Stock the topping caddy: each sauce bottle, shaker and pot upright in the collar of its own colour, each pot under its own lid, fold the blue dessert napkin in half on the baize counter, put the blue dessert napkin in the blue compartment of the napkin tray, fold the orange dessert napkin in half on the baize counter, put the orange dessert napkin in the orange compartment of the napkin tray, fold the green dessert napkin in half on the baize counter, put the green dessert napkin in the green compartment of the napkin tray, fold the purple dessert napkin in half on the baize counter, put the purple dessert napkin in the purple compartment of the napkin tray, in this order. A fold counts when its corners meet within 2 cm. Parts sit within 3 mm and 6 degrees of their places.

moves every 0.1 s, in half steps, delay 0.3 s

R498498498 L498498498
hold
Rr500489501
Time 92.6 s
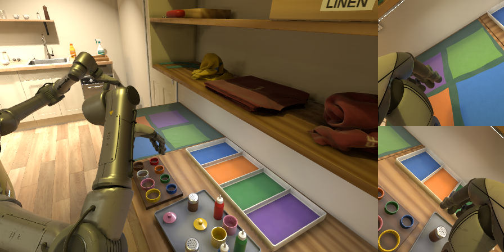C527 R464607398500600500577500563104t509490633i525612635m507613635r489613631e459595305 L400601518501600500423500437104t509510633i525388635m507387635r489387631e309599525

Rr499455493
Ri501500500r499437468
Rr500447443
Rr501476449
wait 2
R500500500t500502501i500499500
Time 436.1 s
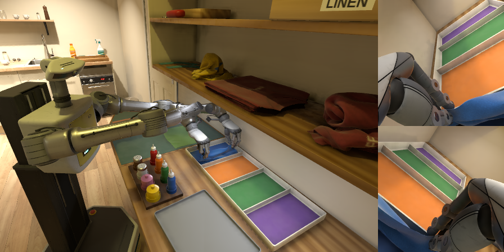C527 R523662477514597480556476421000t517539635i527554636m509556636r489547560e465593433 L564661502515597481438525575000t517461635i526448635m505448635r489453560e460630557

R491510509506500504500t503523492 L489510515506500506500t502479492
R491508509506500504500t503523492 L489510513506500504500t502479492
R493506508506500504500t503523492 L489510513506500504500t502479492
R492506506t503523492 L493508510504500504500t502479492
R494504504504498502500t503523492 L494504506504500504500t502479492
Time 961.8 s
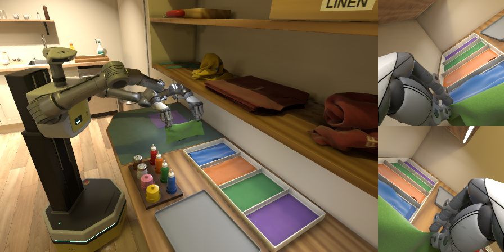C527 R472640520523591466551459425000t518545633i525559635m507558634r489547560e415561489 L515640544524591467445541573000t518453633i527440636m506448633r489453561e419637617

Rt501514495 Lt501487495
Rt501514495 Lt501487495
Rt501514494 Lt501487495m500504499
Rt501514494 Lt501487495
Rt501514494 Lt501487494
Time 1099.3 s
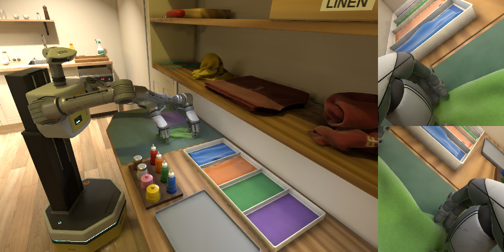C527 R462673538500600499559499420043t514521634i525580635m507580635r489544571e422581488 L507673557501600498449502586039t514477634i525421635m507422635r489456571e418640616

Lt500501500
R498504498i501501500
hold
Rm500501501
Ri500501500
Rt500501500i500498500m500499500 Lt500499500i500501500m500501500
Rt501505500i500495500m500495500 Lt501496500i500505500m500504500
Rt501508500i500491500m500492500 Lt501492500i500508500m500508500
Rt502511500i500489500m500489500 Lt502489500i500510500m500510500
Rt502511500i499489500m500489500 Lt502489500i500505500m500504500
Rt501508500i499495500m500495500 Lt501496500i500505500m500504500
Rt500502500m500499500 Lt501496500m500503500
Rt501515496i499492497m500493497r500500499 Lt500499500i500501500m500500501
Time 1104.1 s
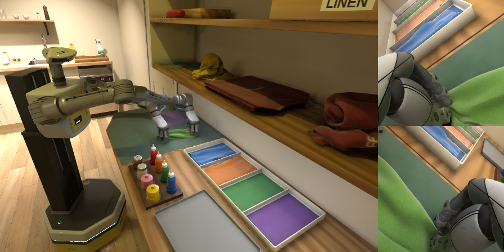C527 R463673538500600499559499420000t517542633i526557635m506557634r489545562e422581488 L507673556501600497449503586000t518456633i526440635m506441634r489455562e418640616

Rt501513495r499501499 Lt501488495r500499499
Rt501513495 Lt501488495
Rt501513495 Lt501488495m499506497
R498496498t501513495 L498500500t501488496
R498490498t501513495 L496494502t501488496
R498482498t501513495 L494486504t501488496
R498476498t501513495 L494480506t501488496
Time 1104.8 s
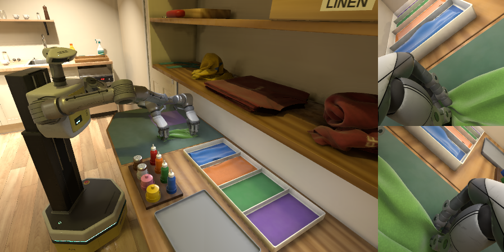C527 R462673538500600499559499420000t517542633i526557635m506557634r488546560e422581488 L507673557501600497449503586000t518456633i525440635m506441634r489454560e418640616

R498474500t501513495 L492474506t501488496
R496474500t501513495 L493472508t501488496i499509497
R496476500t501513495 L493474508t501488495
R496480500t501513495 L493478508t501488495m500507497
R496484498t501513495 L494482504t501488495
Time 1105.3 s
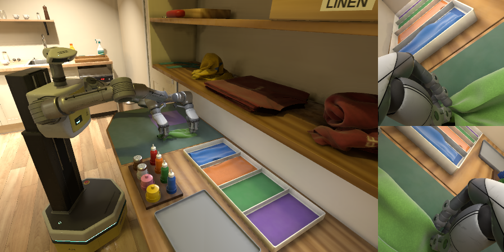C527 R462667538500600499560499420000t517543633i526557635m506557634r488546560e421577487 L506668559501600497449503586000t518455633i525440635m506441634r489454560e418639618

Rt501513495 Lt501488495
Rt501513495 Lt501487495
Rt501513495 Lt501487495
Rt501513495 Lt501487495
Rt501513495 Lt501487495
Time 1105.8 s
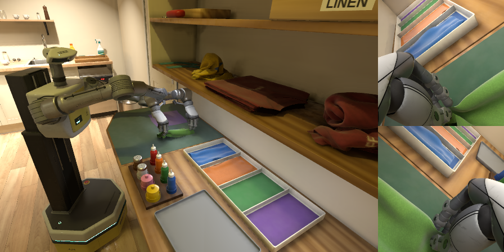C527 R462664538500600499559499420000t517543633i526557635m506557634r488546560e421575487 L505665560501600497449503586000t518456633i526441635m506442634r489454560e418637620

R498494500498500498500t501513495 L496494500498498498500t501487495
R496486504496500496500t501513495 L494486504496498496500t501487495
R495476508492500495500t501513495 L493476512492496495500t501487495
R491468511487500491500t501513495 L491466517490496493500t501487495
R489462513485500489500t501513495 L489458519488496493500t501487495
R487456515483502487500t501513495 L487454519485494491500t501487495
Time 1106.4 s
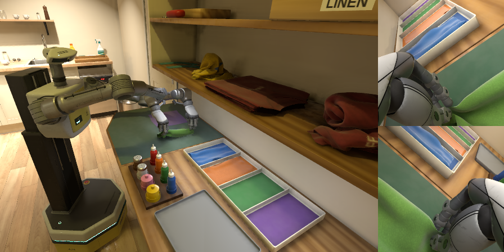C527 R462663539502600497559497420000t517543633i526557635m506557634r488546560e420574489 L505663561503600495448505586000t518456633i526441635m506442634r489454560e417638622

R489454517483502487500t501513495 L487456519483494491500t501487495
R489456519483502487500t501513495 L485456521483494489500t501487495
R487458519481500487500t501513495 L483456523481496489500t501487495
R483458521481500487500t501513495 L482456525481498487500t501487495
R481460523481500487500t501513495 L482458527481500487500t501487495
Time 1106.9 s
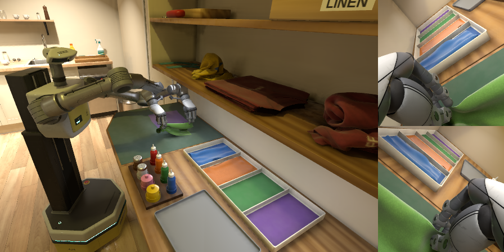C527 R460652543512598483557479421000t517543633i526557635m506557634r488546560e415568500 L503653565511598483445520581000t518456633i526441635m506443634r489454560e412641631

R480464525481500485500t501512495 L482464529481500487500t501487495
R480472529483500487500t501512495e470496560 L482472531483500491500t501487495
R478478535490500493500t501512496e471498556 L478478531490502495500t501487495
R480486535t501512496e482508539 L478484531t501487495
R480492531t501512496e496516524 L480490531t501487495
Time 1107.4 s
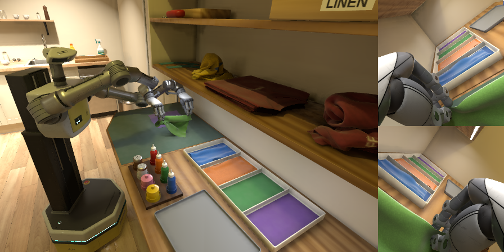C527 R456642549524592467554460426000t517543633i526557635m506556634r488546560e408564514 L499642572523592467447540575000t518456633i526441635m506443634r489454560e405646640

R484500525t501512496e501520516 L484498525t501487495
R487500517502500500500t501512495e503518512 L487498519t501487495
R491500511t501512495e502514506 L491500509t501487495
R494498502t501512495 L494498502t501487495
Rt501512496 Lt501487495
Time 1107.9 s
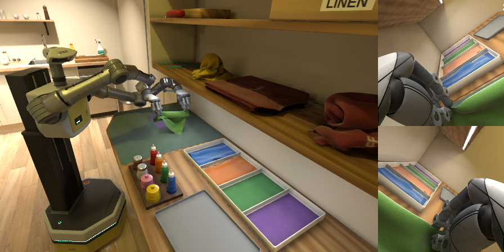C527 R452640557525590465553457427000t517543633i526557635m506556634r488546560e406566521 L495640580524590464449543574000t518456633i526441635m506443634r489454560e400647646

Rt501512496 Lt501487495
Rt501512496 Lt501487495
Rt501512495 Lt501487495
Rt501512495 Lt501487495
R494498496502500502500t501512495 L496500496502500502500t501487495
R488502495t501512496e498498500 L490502495504500502500t501487495
R481506491504500504500t501512496e494490500 L482506493504500502500t501487495
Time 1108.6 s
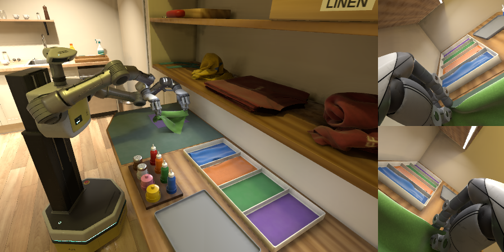C527 R451640558525590465553457427000t517543633i526557635m506556634r488546560e406566521 L494640581524590464449543574000t518456633i526441635m506443634r489454560e400647646

R475508490506500504500t501512496e496488496 L475510492506498504500t501487495
R471510486506500506500t501512495e499486490 L473512490508500505500t501487495
R469514482508500505500t501512495e497484490 L471514488508500505500t501487495
R469516482508502507500t501512495e499484488 L471516486508500505500t501487495
R469518482508502507500t501512496 L471520484508500505500t501487495
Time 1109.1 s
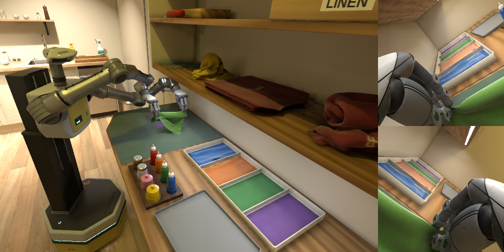C527 R447642557523592468554461425000t517543633i526557635m506556634r488546560e405563519 L490642580522592468447538576000t518456633i526441635m506443634r489454560e399647648

R471518480508500507500t501512496 L473520482510500507500t501487495
R473520478510500507500t501512496 L475522482510500507500t501487495
R477520479510500507500t501512495 L477518481508500505500t501487495
R479520483508502505500t501512495 L479516483508500505500t501487495
R483516489504500506500t501512495 L483514487506500506500t501487495
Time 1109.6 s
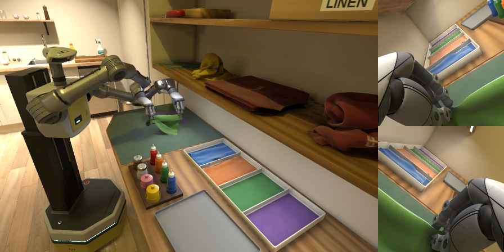C527 R440647553518595475556470423000t517543633i526557635m506556634r488546560e407559514 L483647577516596476445529578000t518456633i526441635m506443634r489454560e397648648

R489510491504500504500t501512496 L487508489504500504500t501487495
R494504492t501512496 L492504493t501487495
R496500496t501512496 Lt501487495
R496498498500500502500t501512495 Lt501487495
Rt501512495 Lt501487495
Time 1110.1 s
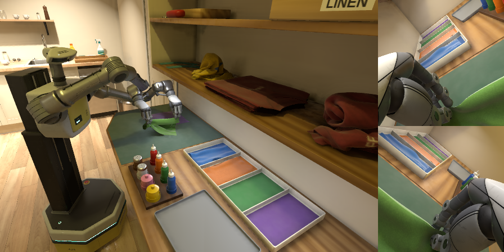C527 R436652550513597481557477421000t517543633i526557635m506556634r488546560e409560509 L479652574512597481444523580000t518456633i526441635m506443634r489454560e397649648

Rt501512495 Lt501487495
Rt501512496 L498498498t501487495
Rt501512496 Lt501487495
R500500500t501513496 L498498500t501487495
R502500502t501512495 L500498502t501487495 B499499500
R504498504t501512495 L504498504t501487495 B497497500
R506496506t501512495 L508498505t501487495 B495495500
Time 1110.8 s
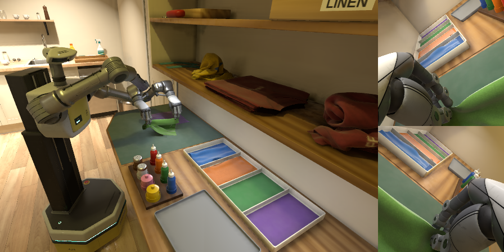C527 R435652549512597481557478421000t517543633i526557635m506556634r488546560e409560509 L479652574512597481444522580000t518456633i526441635m506443634r489454560e397649648

R508496507t501513495 L508496507t501487495 B494494500
R513498511t501513496m500494498 L511496511t501487495 B493493500
R517500515t501513496 L515498515t501487495 B492492500
R517500517t501513495 L519498517t501487495 B491491500
R517498517t501513495i497491497 L519498517t501487495 B490490500
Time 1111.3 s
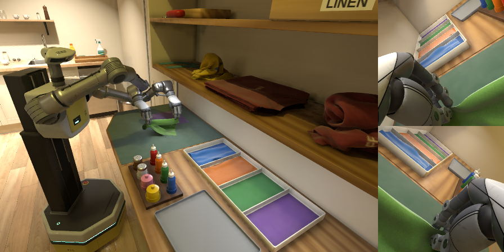C527 R436652549512597481557478421000t517543633i526557635m506556634r488546560e406562509 L479652574512597481444522580000t518456633i526441635m506443634r489454560e395648646

R519498517t501513495 L519496519t501487495 B489489500
R521498519502500498500t501513495 L519496521t501487495 B488489500
R521498521t501514495m500494497 L521496521t501487495 B488489500
R521498521t501514495 L521498521t501487495 B488488500
R521498521t501514495 L523498521t501487495 B488488500
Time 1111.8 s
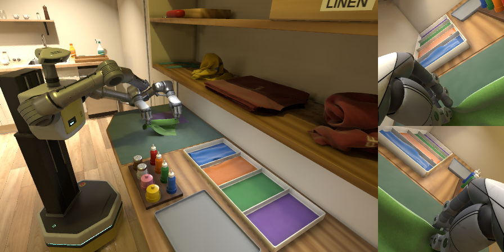C527 R436652549512597481557478421000t517543633i525556635m506556634r488546560e401565507 L479652574512597481444522580000t518456633i526441635m506443634r489454560e391646640

R521498519t501514495m499493497 L521498519502500500500t501487495 B488489500
R519498517t501514495 L519496517t501487495 B489490500
R517498517t501514495 L517498519t501487495 B490490500
R517498515t501514495 L517498517t501487495 B491491500
R515498511t501514495 L515498513t501487495 B492492500
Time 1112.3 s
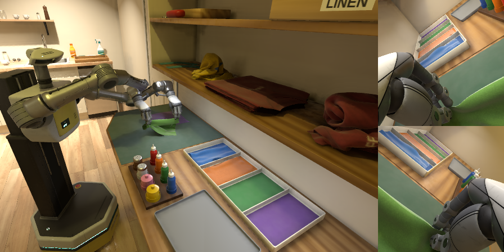C527 R436652550512597481557478421000t517543633i525556635m506555634r488546560e394569506 L479652574512598482444522580000t518456633i526441635m506443634r489454560e387643634

R511498509t501515495 L511496509t501487495 B494493500
R509498509t501515495 L508498507t501487495 B495495500
R506498506t501515495i498491497 L506498506t501487495 B496496500
R502500504t501515495 Lt501487495
R500498500t501515494i498490496 Lt501487495 B499499500
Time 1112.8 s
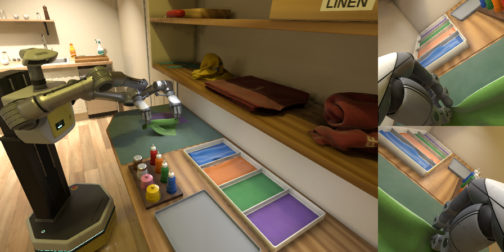C527 R436652549513597481557478421000t517543634i525556635m506555635r488546560e389572505 L479652574512598482444522580000t518456633i526441635m506443634r489454560e385641629

Rt501515494m500493496 Lt501487495
Rt501515494 Lt501487495
Rt501515494 L498496498t501487495
Rt501515494 Lt501487495
Rt501515494 Lt501487495
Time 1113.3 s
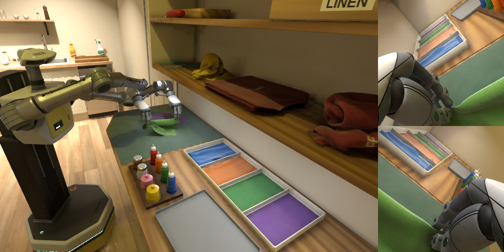C527 R436652549513597482557478421000t517543634i526556636m506555635r488546560e388572505 L479652574512598482444522580000t518456633i526441635m506443634r489454560e384641628

Rt501515495 Lt501487495
Rt501516495 Lt501487495
Rt501516495 Lt501487495
Rt501515494 Lt501487495
Rt501515494 Lt501487495
R498500494t501515494m500492496 L498498494t501487495
R495502488t501515494 L495500488t501487495
R495504480502500502500t501515494 L495502480502500502500t501487495
R494506472504500502500t501515494 L494506474t501487495
R496506466504500502500t501515494 L496508468504500502500t501487495
R496506464504500504500t501515494 L496508464504500502500t501487495
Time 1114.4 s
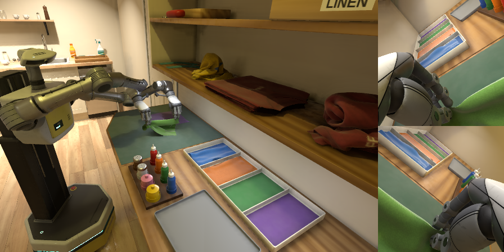C527 R435652548512598482557478421000t517543634i526556636m507556635r488546560e389572503 L479652572511598482444521580000t518456633i526441635m506443634r489454560e384641628

R494506464t501515494 L496508462504502502500t501487495
R494508464504500504500t501515494 L496508464t501487495
R496510466504500504500t501515494 L496508464504500502500t501487495
R498512466504502504500t501515494 L496510462504500504500t501487495
R498512464504502504500t501516494 L496512462504500504500t501487495
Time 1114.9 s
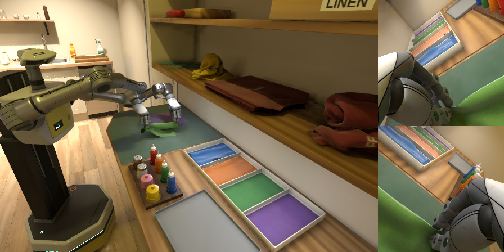C527 R435655539510598486558482420000t517543634i526556635m507555635r488546560e393569494 L478655564510598485444518581000t518456633i526441635m506443634r489454560e387642624

R498512464504500504500t501516495 L496516462504500502500t501487495
R498514466t501516495 L498514466504500502500t501487495
R498514466504500502500t501515494 L498514466504500502500t501487495
R498516466504500504500t501515494 L498516468504500502500t501487495
R500516466504500504500t501515494 L498518468504500502500t501487495
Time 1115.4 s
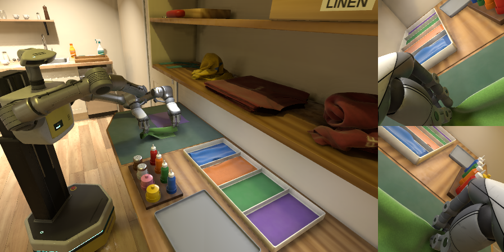C527 R434659531507599489558487419000t517543634i526556636m507556635r488546560e396568486 L478659555507599489444513582000t518456633i526441635m506443634r489454560e389643619

R496522474504500504500t501515494 L496520474504500504500t501487495
R493526482504500504500t501515494 L493524484504500504500t501487495
R490528497504500504500t501515494 L490526497504500502500t501487495
R489526509504500502500t501516494 L488526507504500502500t501487495
R487522515504500502500t501516494 L487520515504500502500t501487495
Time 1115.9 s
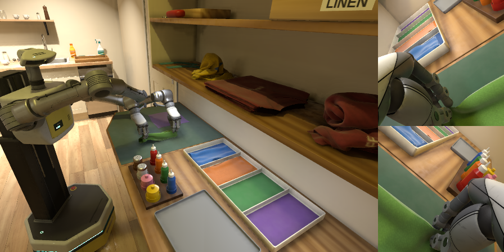C527 R434665524504600493558492419000t517543634i526556635m507556635r488546560e399570478 L477665548504600492443508582000t518456633i526441635m506443634r489454560e391645614

R487516517t501516494 L487516517504500502500t501487495
R489510513502500502500t501516494 L489512515t501487495
R491506511502500502500t501516494 L493508510502500502500t501487495
R494504506t501516494 L496502504t501487495
R496500502502500500500t501516494 Lt501487495
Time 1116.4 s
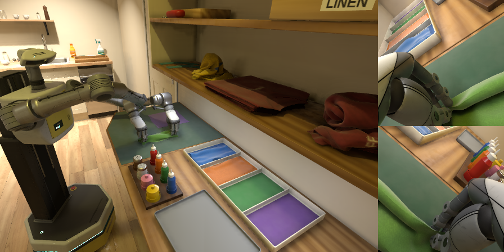C527 R431670527502600496558495419000t517543634i526556635m507555635r488546560e400574481 L475671552502600496443505582000t518456633i526441635m506443634r489454560e389647616

Rt501516494 L498498498t501487495
R498498498t501516494 Lt501487495
Rt501516494 Lt501487495
R500500498t501511496i498494498m499496498r500500501 Lt500491497i498505498m500502499r500500501
R500500496t499497499i500507500m500509500r501498505 L500500496t498505500i499494500m500491501r500502505
R502500494t497483501i500517501m500517501r501499506 L501500492t497519501i499485500m500481501r500501507
